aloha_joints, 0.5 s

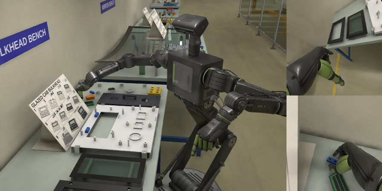R joints 47 71 -57 80 44 -55 86, 533 -564 20, 24 13 -96, 49 -87 0, 19, tips 15 23 124, 15 71 125, 6 44 74, -10 40 66, -21 39 60. L joints 107 104 -92 116 91 -68 3, 370 455 197, 1 0 -100, -99 17 -1, 71, tips 15 13 123, 16 -104 124, 6 -43 74, -10 -40 66, -21 -39 60. Torso joints 433. Base. Camera 1038 1034 846, -49 -75 -43, -83 55 -1
[1.862, 1.808, -1.597, 2.029, 1.581, -1.180, 0.061, 0.74, 0.015, 0.013, 0.123, 0.016, -0.104, 0.124, 0.006, -0.043, 0.074, -0.010, -0.040, 0.066, -0.021, -0.039, 0.060, 0.826, 1.247, -0.999, 1.393, 0.777, -0.958, 1.493, 0.20, 0.015, 0.023, 0.124, 0.015, 0.071, 0.125, 0.006, 0.044, 0.074, -0.010, 0.040, 0.066, -0.021, 0.039, 0.060, 0.433, 0.000, 0.000, 0.000]

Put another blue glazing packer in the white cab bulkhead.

[1.862, 1.808, -1.597, 2.029, 1.581, -1.180, 0.061, 0.74, 0.015, 0.013, 0.123, 0.016, -0.105, 0.124, 0.006, -0.043, 0.074, -0.010, -0.040, 0.065, -0.021, -0.039, 0.060, 0.821, 1.240, -1.001, 1.384, 0.771, -0.950, 1.496, 0.15, 0.015, 0.027, 0.124, 0.015, 0.066, 0.125, 0.006, 0.044, 0.074, -0.010, 0.040, 0.066, -0.021, 0.039, 0.060, 0.433, 0.000, 0.000, 0.000]
